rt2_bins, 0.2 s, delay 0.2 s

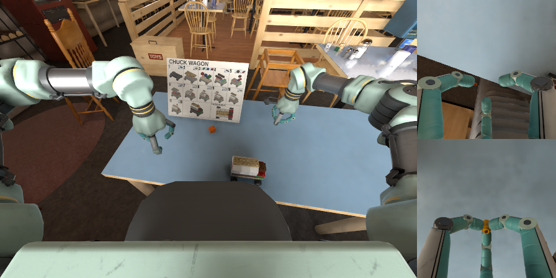R 599 -347 795, 1 0 -100, 77 -63 1, 11, tips 0 -14 131, 12 6 132, -11 6 132. L 399 174 891, 0 0 -100, 70 -72 0, 46, tips 0 31 132, 26 -16 132, -27 -15 133. Base. Head 0 52. Camera 102 0 1292, 62 0 -79, 0 -100 0

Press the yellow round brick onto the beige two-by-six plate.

0 108 141 138 128 128 128 255 128 128 128 128 128 128 128 128 128 128 128 128 128 128 128 173 128 128 128 128 128 128 128 128 128 128 128 128 128 128
